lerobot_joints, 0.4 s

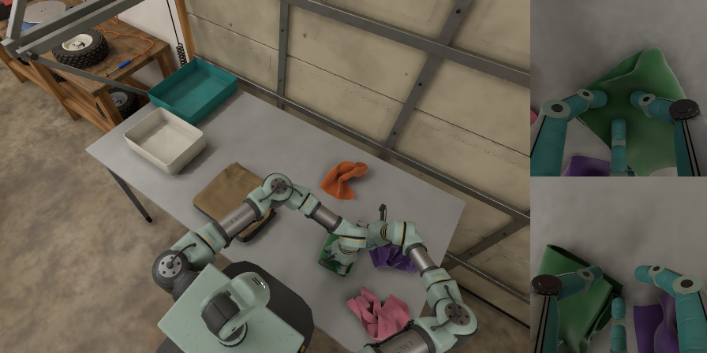R joints 88 36 -105 82 -96 57 -66, 612 -148 862, 21 38 -90, 9 -92 -37, 43, tips 0 -29 146, 25 15 146, -25 15 146. L joints 91 -6 -107 81 -112 87 155, 455 -115 849, 0 0 -100, -7 100 0, 32, tips 0 24 147, 21 -12 147, -21 -12 147. Torso joints 347. Base. Camera 1 -114 1959, 45 33 -83, 59 -81 0
{"right_j1.pos": 88.5, "right_j2.pos": 36.2, "right_j3.pos": -105.1, "right_j4.pos": 82.4, "right_j5.pos": -95.9, "right_j6.pos": 57.3, "right_j7.pos": -66.0, "right_grip.pos": 30, "right_thumb_x.pos": 0.0, "right_thumb_y.pos": -29.2, "right_thumb_z.pos": 146.4, "right_index_x.pos": 25.4, "right_index_y.pos": 14.9, "right_index_z.pos": 146.1, "right_middle_x.pos": -25.4, "right_middle_y.pos": 14.6, "right_middle_z.pos": 146.3, "left_j1.pos": 90.7, "left_j2.pos": -5.9, "left_j3.pos": -107.1, "left_j4.pos": 80.8, "left_j5.pos": -112.1, "left_j6.pos": 86.7, "left_j7.pos": 154.7, "left_grip.pos": 23, "left_thumb_x.pos": 0.0, "left_thumb_y.pos": 24.1, "left_thumb_z.pos": 146.8, "left_index_x.pos": 21.0, "left_index_y.pos": -11.9, "left_index_z.pos": 146.6, "left_middle_x.pos": -21.0, "left_middle_y.pos": -12.1, "left_middle_z.pos": 146.6, "t1.pos": 346.7, "forward.pos": 0.0, "left.pos": 0.0, "turn_left.pos": 0.0}

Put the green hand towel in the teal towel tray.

{"right_j1.pos": 93.9, "right_j2.pos": 31.7, "right_j3.pos": -108.5, "right_j4.pos": 80.4, "right_j5.pos": -95.9, "right_j6.pos": 66.9, "right_j7.pos": -66.7, "right_grip.pos": 25, "right_thumb_x.pos": 0.0, "right_thumb_y.pos": -25.2, "right_thumb_z.pos": 146.4, "right_index_x.pos": 22.4, "right_index_y.pos": 12.8, "right_index_z.pos": 146.1, "right_middle_x.pos": -21.4, "right_middle_y.pos": 12.6, "right_middle_z.pos": 146.3, "left_j1.pos": 90.6, "left_j2.pos": -5.8, "left_j3.pos": -107.2, "left_j4.pos": 80.7, "left_j5.pos": -112.1, "left_j6.pos": 86.6, "left_j7.pos": 154.6, "left_grip.pos": 23, "left_thumb_x.pos": 0.0, "left_thumb_y.pos": 25.1, "left_thumb_z.pos": 146.7, "left_index_x.pos": 21.0, "left_index_y.pos": -12.9, "left_index_z.pos": 146.6, "left_middle_x.pos": -21.1, "left_middle_y.pos": -12.0, "left_middle_z.pos": 146.9, "t1.pos": 346.7, "forward.pos": 0.1, "left.pos": 0.0, "turn_left.pos": 0.0}
